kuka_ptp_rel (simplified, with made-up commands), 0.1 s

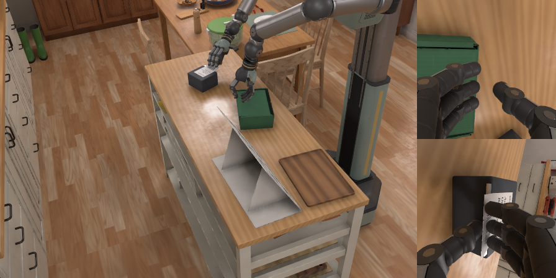R joints 57 71 -109 86 15 15 72, 586 -386 89, 69 49 -53, 43 30 85, 1, tips 0 -12 145, 23 8 146, 0 7 147, -23 6 147. L joints 102 13 -128 86 -46 1 -34, 630 63 168, 25 -8 -96, 91 -31 27, 14, tips 0 17 145, 23 -15 147, 0 -15 146, -23 -15 146. Torso joints 925. Base. Camera 1268 1581 1259, -23 -74 -63, -93 35 -7

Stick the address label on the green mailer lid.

R: PTP_REL {A1 -0.11, A2 2.23, A3 0.55, A4 1.94, A5 0.95, A6 0.78, A7 -0.38}
R: GRIP(0.0)
R: SET_index({index_x 0.0, index_y -1.1, index_z 0.3})
L: PTP_REL {A1 0.02, A2 0.01, A3 0.01, A4 0.06, A5 -0.02, A6 -0.03, A7 0.04}
L: GRIP(14.0)
